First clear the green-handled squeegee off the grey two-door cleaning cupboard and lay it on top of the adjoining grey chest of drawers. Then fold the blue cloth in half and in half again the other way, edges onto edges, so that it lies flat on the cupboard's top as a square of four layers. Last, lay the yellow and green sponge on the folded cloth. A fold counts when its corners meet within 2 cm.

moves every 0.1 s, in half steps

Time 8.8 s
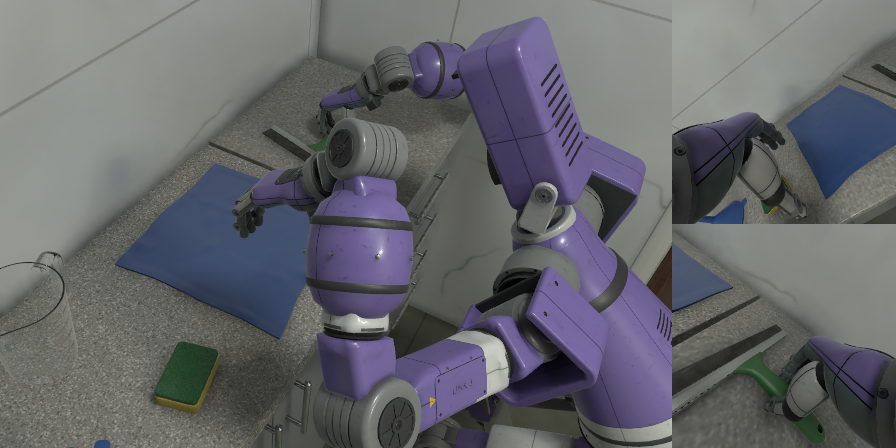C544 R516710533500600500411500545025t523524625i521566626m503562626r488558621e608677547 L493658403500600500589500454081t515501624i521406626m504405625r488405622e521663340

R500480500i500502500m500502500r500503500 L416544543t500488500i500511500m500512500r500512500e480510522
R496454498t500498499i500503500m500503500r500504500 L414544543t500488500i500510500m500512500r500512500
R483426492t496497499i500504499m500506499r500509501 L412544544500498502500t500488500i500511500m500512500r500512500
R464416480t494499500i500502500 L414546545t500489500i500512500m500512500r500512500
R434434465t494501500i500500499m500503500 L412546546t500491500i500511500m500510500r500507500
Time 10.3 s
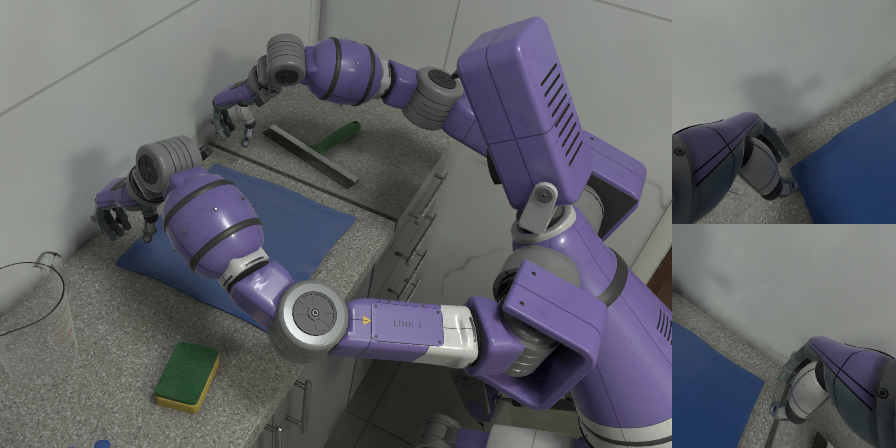C544 R463696504501600499409501542030t515524624i521569625m504570625r487569621e557666504 L431695435501600500590499457030t515476624i521431625m504430625r488430622e504672378

R450538469 L466544518
R472524485 L483526510
hold
hold
hold
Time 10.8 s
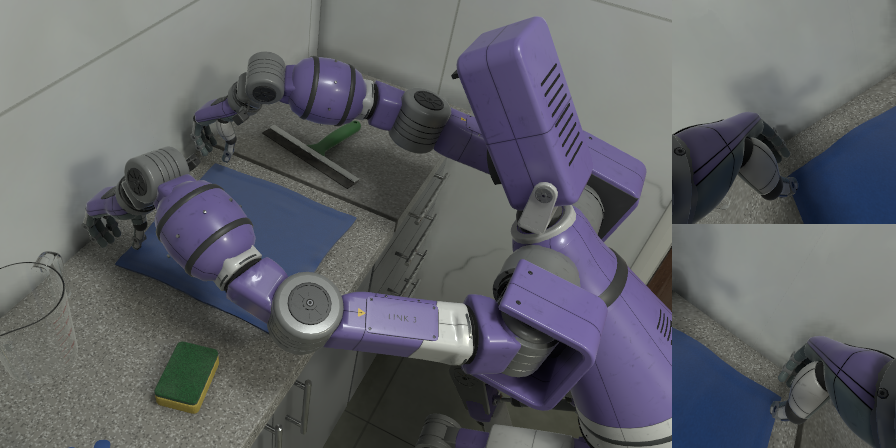C544 R456701500500600500410500543030t515524624i521569625m504570625r487569621e552668492 L426701438500600500590500457030t515476624i521431625m504430625r488430622e503674382

hold
hold
R498526500 L500524498
R498548498500498500500 L502548496e500516478
R496554496 L502554496e500520478
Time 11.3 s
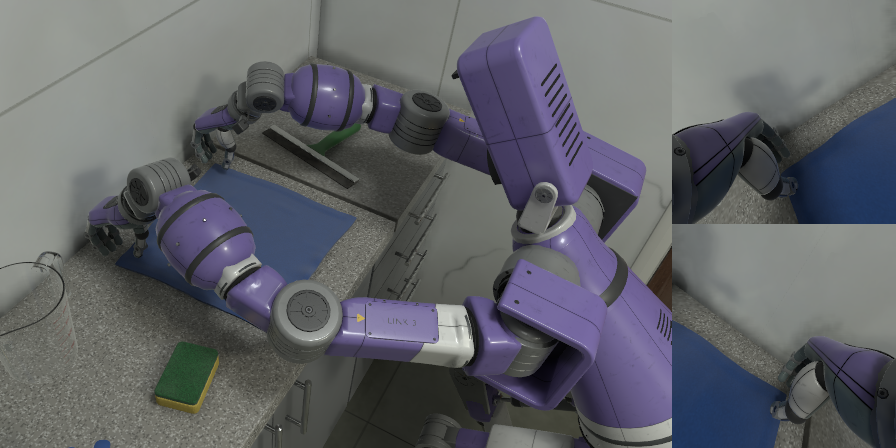C544 R455707500500600500409500542030t515524624i521569625m504570625r487569621e552671494 L426707437500600500591500458030t515476624i521431625m504430625r488430622e503676380

R498540496 L504540498
R500520498 L502520498
hold
hold
L500506500
R498506500
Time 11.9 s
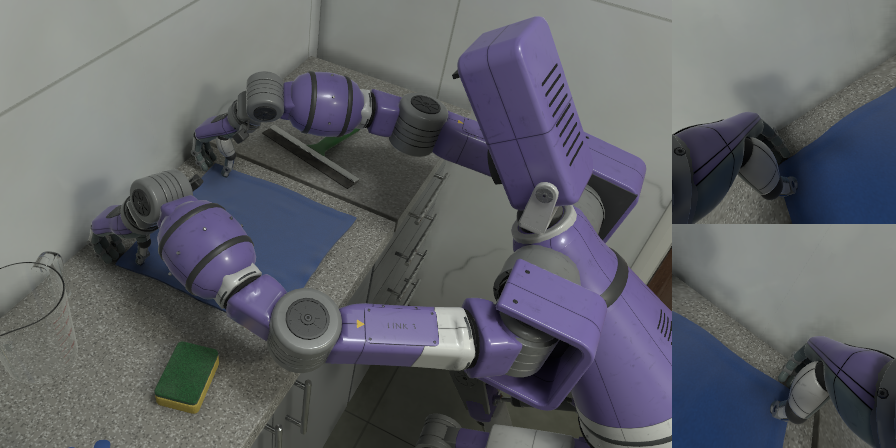C544 R455710499500600500409500542030t515525624i521569625m504570625r487569621e552673496 L427710437500600500591500458030t515475624i521431625m504430625r488430622e503679378

Lt499501500
Lt500498500r500505500
Rt500501501i500498501m500497500r500498500 Lt500491498i500504499m500502499
Rt500504500i500496500m500495500r500496500 Lt502477493i500512497m500506498
Rt500504500i500495500m500495500r500496500 Lt504464485i499520494m500511497
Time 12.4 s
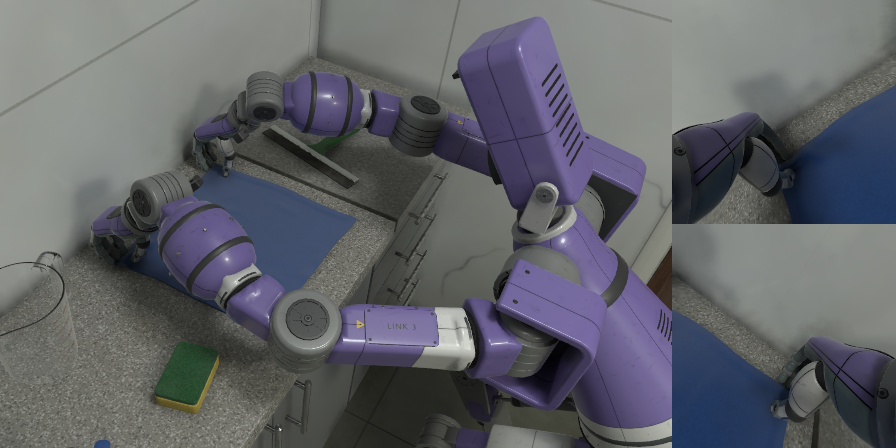C544 R455710499500600500409500542027t515525625i521568626m504567625r487567621e552673495 L427711437500600500591500458016t516465622i521436624m504433624r488434622e503679378

Rt500505500i500494500m500494500r500496500 Lt505467483i499520493m500512497r500502500
Rt500505500i500495500m500495500r500496500 Lt503476487i499517493m500510497r500504500
Rt500505500i500494500m500494500r500496500 Lt504476487i500519493m500508498r500505500
Rt500506500i500494500m500494500r500495500 Lt504476486i500521492m501508498r500504500
Rt500506500i500494500m500494500r500495500 Lt504475485i499523491m501509497r500504500
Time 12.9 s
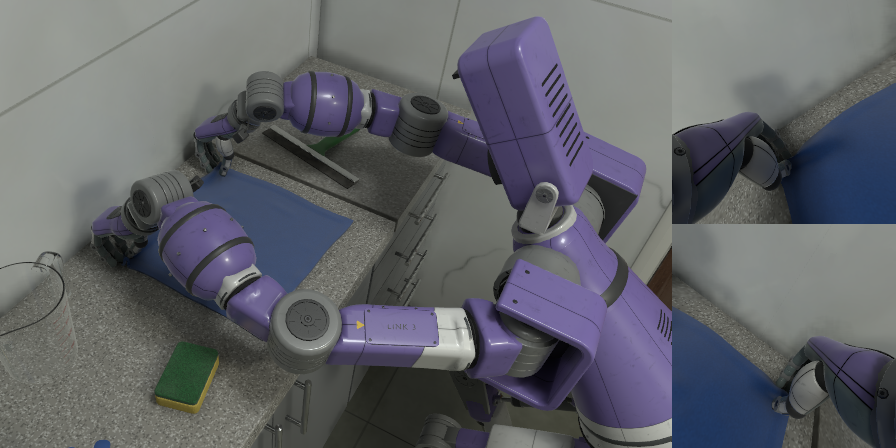C544 R455710499500600500409500542013t515530625i521559626m504558626r487561621e552673495 L427711437500600500591500458000t517453619i522439624m504442623r488440622e503679378

Rt500506500i500494500m500494500r500495500 L498502502t503474484i497523490m501509496r500504500
Rt500507500i500494500m500494500r500495500 Lt504473483i498524490m500510496r500504500
Rt500503499i500493499m500494499r500495500 Lt503473483
Ri500491498m500494499r500495500 Lt503473483r500502500
Rt502522493i499487495m501495497r500493500 Lt505472483i499524489m501509496
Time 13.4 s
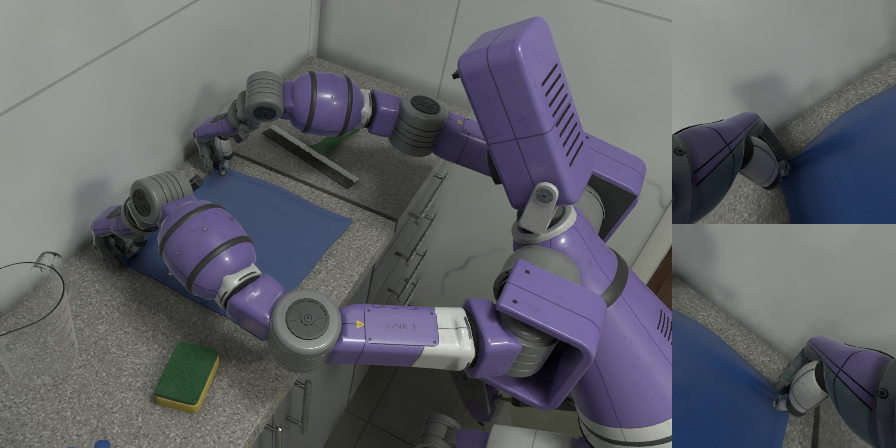C544 R455710499500600500409500542005t514532625i521553627m503549626r487552622e552673495 L427710437500600500591500457000t515452619i519441624m503444623r488445622e503679378

Rt505539484i498479490m501491495 Li500525489m502510496r500501500
Rt507548472i497474485m502488492 Lr500501500
Rt507546473m502487492 Lt504471482m501511495r500501500
Ri497472485 Li496525488r500502500
Lm500512494
Li496526488
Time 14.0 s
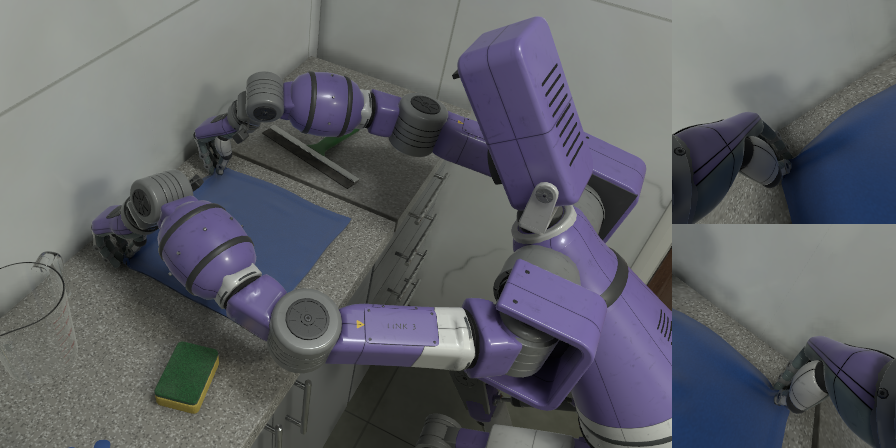C544 R455710499500600500409500542000t515537624i522552626m504550625r487547622e552673496 L427710437500600500591500458000t517452620i523441625m504444624r488447622e503679378

R500502500t507545473 L500500500
R508482497 L508480495t504470481
R517456492 L519456490
R533430484 L532428482500498500500i497527487m501512494r500501500
R546416477 L544418477
